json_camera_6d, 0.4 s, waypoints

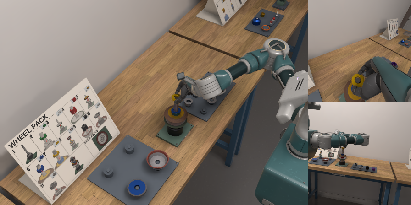R 92 -24 1433, -48 57 66, 7 -73 68, 21, tips 15 21 124, 15 69 125, 6 44 63, -10 42 56, -22 41 51. Base. Camera 1244, -2 -69 -73
{"arm": {"position": [0.092, -0.024, 1.433], "rotation": [-0.875, -0.377, -0.306, 0.074, -0.727, 0.683], "gripper": 0.021, "thumb": [0.015, 0.021, 0.124], "index": [0.015, 0.069, 0.125], "middle": [0.006, 0.044, 0.063], "ring": [-0.010, 0.042, 0.056], "little": [-0.022, 0.041, 0.051]}, "base": [0.000, 0.000, 0.000]}

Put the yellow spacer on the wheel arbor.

{"arm": {"position": [0.093, -0.003, 1.457], "rotation": [-0.874, -0.376, -0.306, 0.074, -0.728, 0.682], "gripper": 0.005, "thumb": [0.016, 0.036, 0.121], "index": [0.016, 0.055, 0.121], "middle": [0.006, 0.044, 0.063], "ring": [-0.010, 0.042, 0.056], "little": [-0.021, 0.041, 0.051]}, "base": [-0.001, 0.000, 0.000]}
